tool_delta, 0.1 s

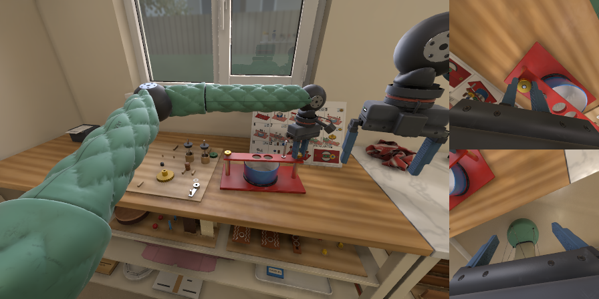R 319 201 313, 0 100 0, 93 0 -37, 110. L 280 339 585, 0 100 0, -93 0 -38, 26. Base. Camera 462, 0 48 88, 100 0 0

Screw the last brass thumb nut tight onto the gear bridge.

R500500500 L500500501500500512489 B500500500
